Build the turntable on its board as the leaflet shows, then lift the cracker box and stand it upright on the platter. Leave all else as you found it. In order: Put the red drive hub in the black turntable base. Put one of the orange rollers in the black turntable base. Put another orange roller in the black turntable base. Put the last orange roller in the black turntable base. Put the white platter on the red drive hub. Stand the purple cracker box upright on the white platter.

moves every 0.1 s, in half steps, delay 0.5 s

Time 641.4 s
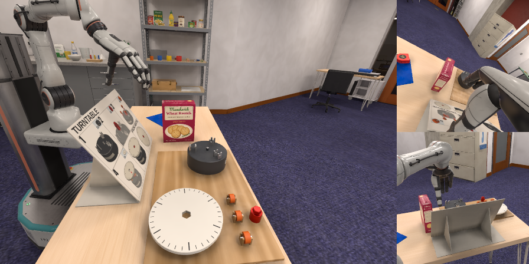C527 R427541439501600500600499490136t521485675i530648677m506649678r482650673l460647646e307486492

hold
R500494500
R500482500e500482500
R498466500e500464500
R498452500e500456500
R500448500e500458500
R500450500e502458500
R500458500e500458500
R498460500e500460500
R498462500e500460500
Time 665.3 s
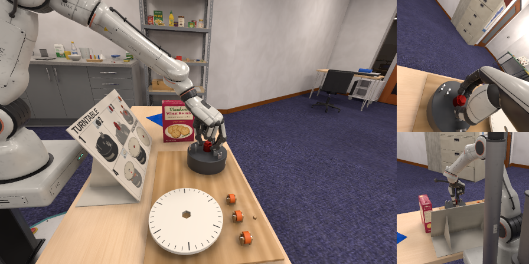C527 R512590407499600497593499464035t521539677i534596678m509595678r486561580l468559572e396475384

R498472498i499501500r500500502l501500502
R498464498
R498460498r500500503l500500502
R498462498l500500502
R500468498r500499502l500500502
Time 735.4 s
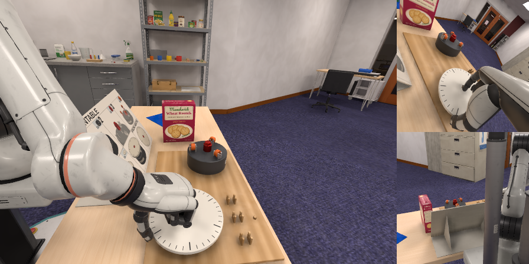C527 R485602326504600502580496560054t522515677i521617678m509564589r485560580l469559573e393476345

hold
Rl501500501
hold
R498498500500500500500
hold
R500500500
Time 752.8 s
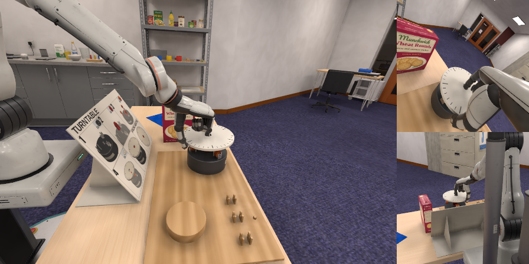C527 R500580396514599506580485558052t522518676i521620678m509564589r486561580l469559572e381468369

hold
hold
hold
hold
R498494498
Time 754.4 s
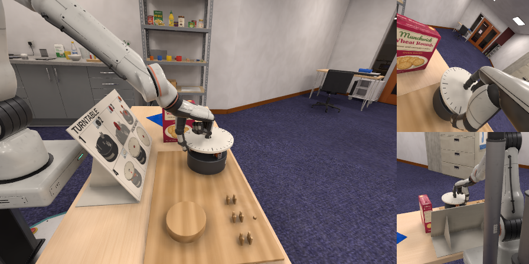C527 R501584398514599507580485558052t522518676i521620678m509564589r486561580l469559572e383469369

hold
R498498500
hold
R498498500500500498500
hold
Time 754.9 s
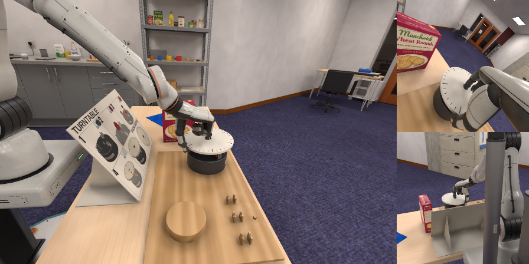C527 R501585398514599507580485558052t522518676i521620678m509564589r486561580l469559572e384469369

hold
R500500500t501525497i503473498
Rt500508500i501491500
R498498500t500499500i500501500
Rt500499500i499502500
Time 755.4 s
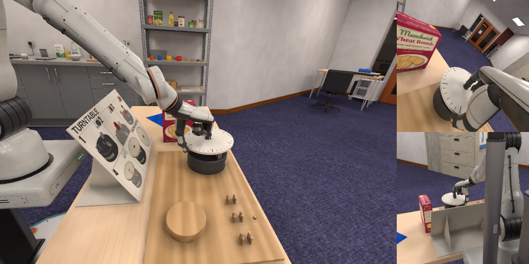C527 R501585398515599506580484558052t522518676i521620678m509564589r486561580l469559572e384469369

Rt500499500
Rt500499500i500502500
Rt500494500i500505500m500499503r500499502l500499502
Rt500492500i500503500m500499508r500500505
Rt500494500i501500500m500497511r500498505l501497507
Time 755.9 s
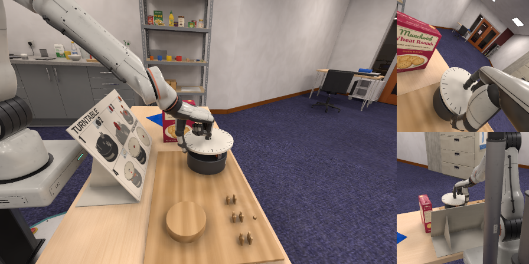C527 R501585398515599507580484558056t522516677i521621678m509564589r486561580l469559572e384469369

Rt500499500m500498510r500495506l501499504
Rm500500508r500496506l501498507
Ri500499500r500498505l501499506
Rm500501503
Rr500500503
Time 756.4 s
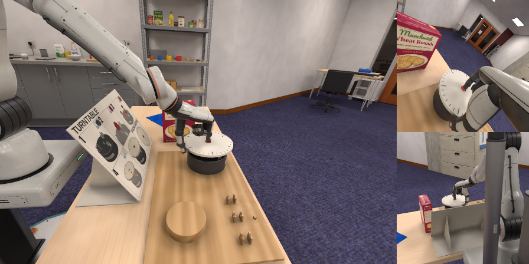C527 R501585398515599507580484558064t522509677i521626678m509563594r486560583l468558574e384469369

Rl500500501
Rr500501502
R498494498r500501502
R498490498
R500480500
R500472500
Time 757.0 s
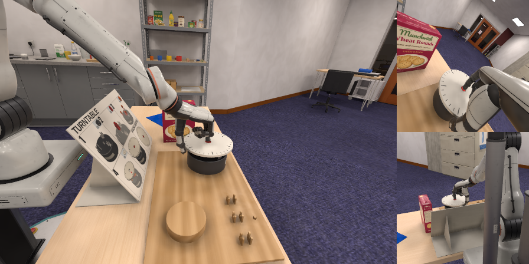C527 R501585398515599507580484558062t522509677i522624678m509562605r486556592l470556584e384469369

R498464500500498502500
R496458502498496502500
R497452510498492502500
R495450516498486504500
R493450520496478506500
R492452525495474508500
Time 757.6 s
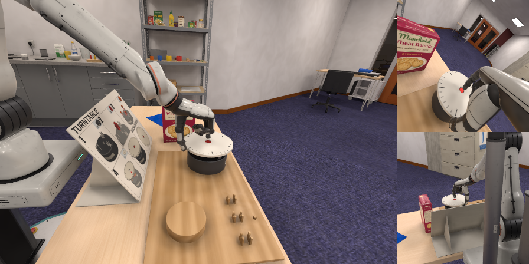C527 R501581398515599507580484558062t522509677i522624678m509562605r486557594l469556584e382468369

R492454527495472508500
R492454529495472508500
R492458525495474508500
R491464523497476508500
R493470518497480508500
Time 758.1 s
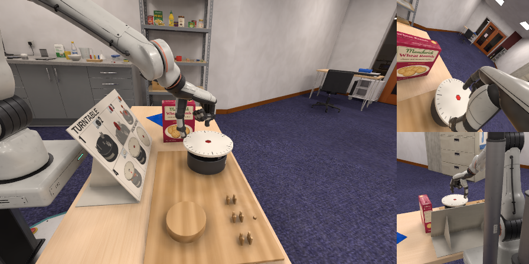C527 R500569402512599506573487567062t522509677i522623678m509562605r486557594l469556584e378467370

R493476514498484506500
R495486508500488504500
R496490504
R498494502500498502500
hold
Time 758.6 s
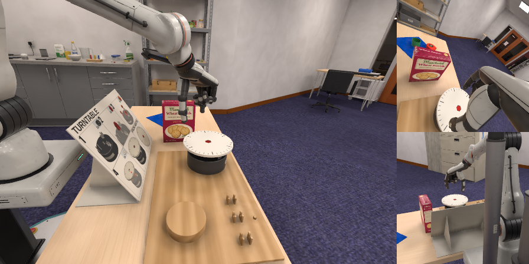C527 R498558409504600502555496583062t522509677i522623678m509562605r486557594l469556584e382468371

hold
hold
hold
Rt500498500i501504501m499500506
Rt500490501i505509502m498504530
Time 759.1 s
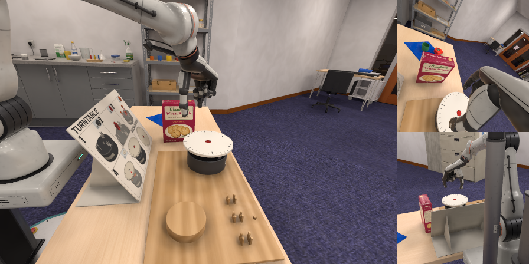C527 R497554411501600501547499588062t522509677i522623678m509562605r486557594l469556584e385469371

Rt500481500i508520500m498534560
Rt500481499i509520498m500567562
Rt500486498i507513498m502579539
Ri504505499m502546514
Rm501525501
Rm500509499
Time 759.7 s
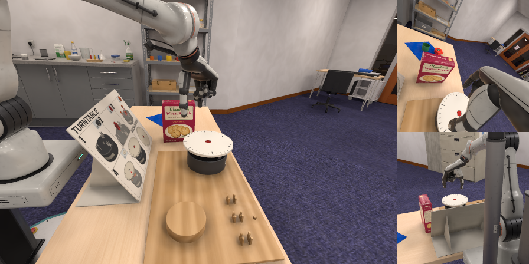C527 R497554411500600501547499588073t522502677i525631679m508562625r486557594l469556584e385469371

hold
hold
Rt500503501i500498501
R498498502500498500500t500510501i500492501m500494500
R494496506500496500500t500516501i500488501m500488500
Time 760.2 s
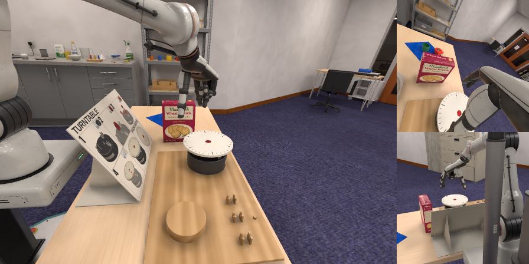C527 R497554411500600501547499588136t522485675i533648677m509645679r486557594l469556584e385469371

R491496515500494500500i500491499m500488500
R487496523500492500500t499510500m500488500
R486496533500488500500t499511500i501495499m500488500
R483494539500484500500t500514500i501490500m500488500
R481494545500482500500t500511500i500487500m500488500
R481494549502482500500t500504500i500488500m500495500
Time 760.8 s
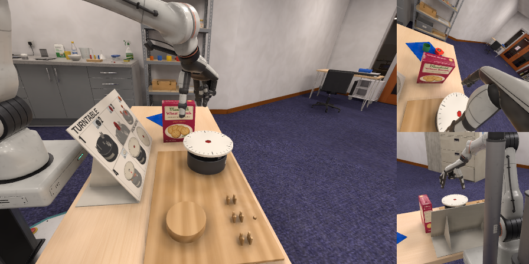C527 R496554412500600501546500589124t522495677i533639680m509643678r486557594l469556584e386469371

R481494551502482500500t500502500i500495500m500495500
R481492551502480500500t500498500i500499500m500499500
R479492549500480500500t500507500i500497500m500495500r500500498l501500499
R479492549500482500500t500501500i500498500m500498500r499500500l501500500
R481492549502482500500t500506500i500496500m500496500r500500499
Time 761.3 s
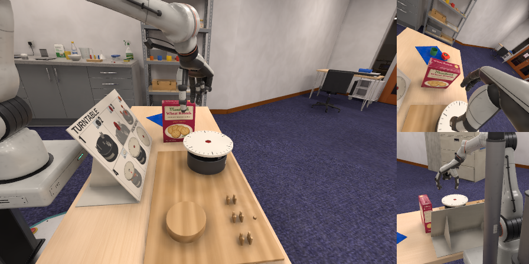C527 R493553421500600500534500594089t521514677i534625678m509623678r486557594l469556584e386470373

R481494549502480500500t500498500i500499500m500499500r500500501l500500501
R481494549502480500500
R479492549502482500500m500501500
R477492550502482500500
R477494550502482500500
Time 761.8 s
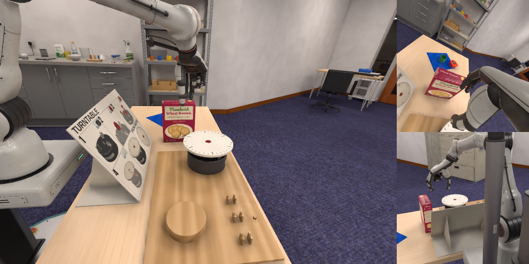C527 R488552436501600500517500599078t521518677i534617678m509617678r486557593l470556584e389471377

R481496545502482500500
R481500541502484502500
R484512531500488502500
R489520519500492500500
R495524508502496500500
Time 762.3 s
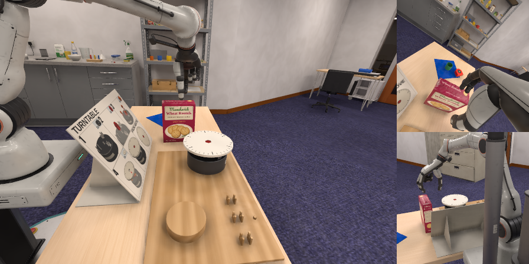C527 R483550450501600500498500600078t521516677i534616678m509617678r486557594l470556585e392473382

R496522502
R498514500
R498506498
R498502498
hold
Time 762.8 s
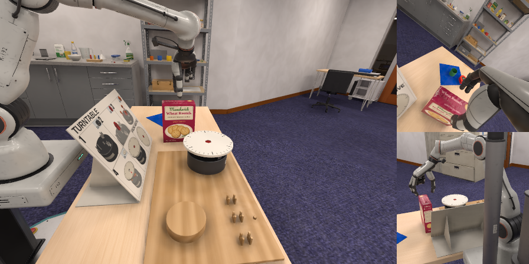C527 R479553460500600500485500599079t521516677i534616678m509617678r486557594l470556585e396475386

hold
R498500498
R498502498
R498508496
R498512496
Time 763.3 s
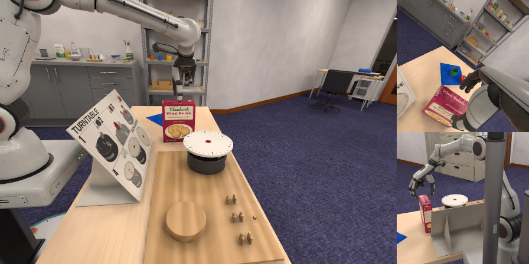C527 R479557461500600501484499599079t521516677i534616678m509617678r486557594l470556585e396476387

R498518496
R498522498
R498526498
R496528498
R498528498
R498524498
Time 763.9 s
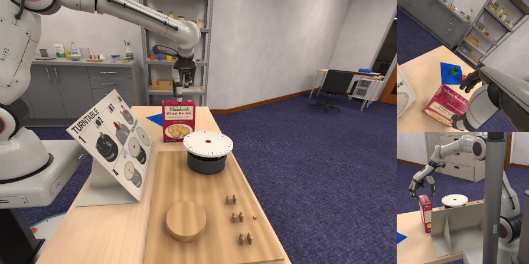C527 R479559461500600501484499599079t521516677i534616678m509617678r486557594l470556585e397476387

R498520498
R498514498
R498508498
hold
R498500498
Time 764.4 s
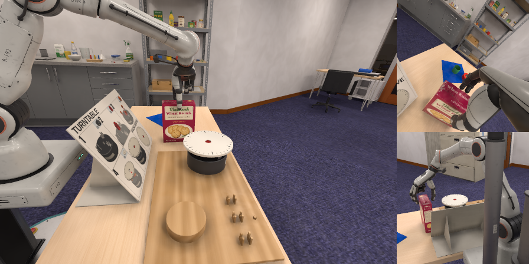C527 R478567461500600501484499599079t521516677i534616678m509617678r486557594l470556585e398477387

hold
hold
hold
Rt500505500i500495500m500495500
hold
